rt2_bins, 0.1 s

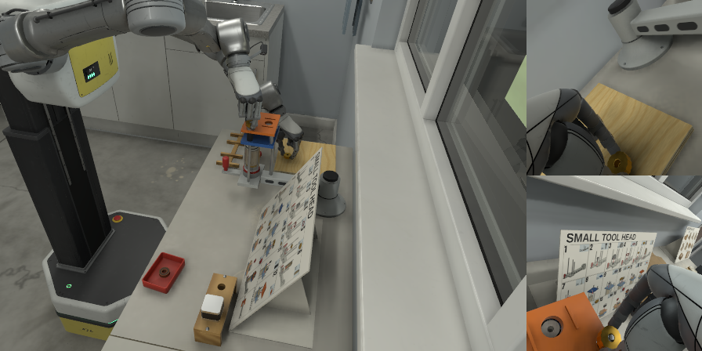R 596 -48 290, 1 1 -100, 52 -86 -1, 12, tips 15 31 134, 17 70 135, 7 49 67, -11 46 60. L 691 203 29, 0 0 -100, -94 34 0, 12, tips 15 -31 134, 16 -68 136, 7 -49 67, -11 -47 60. Base. Camera 779 -953 816, -12 78 -61, 98 19 5

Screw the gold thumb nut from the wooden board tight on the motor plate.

0 128 128 128 128 129 129 223 128 128 128 128 128 128 128 128 128 128 128 128 128 128 128 128 128 128 255 128 128 128 128 128 128 128 128 128 128 128 128 128 128 128
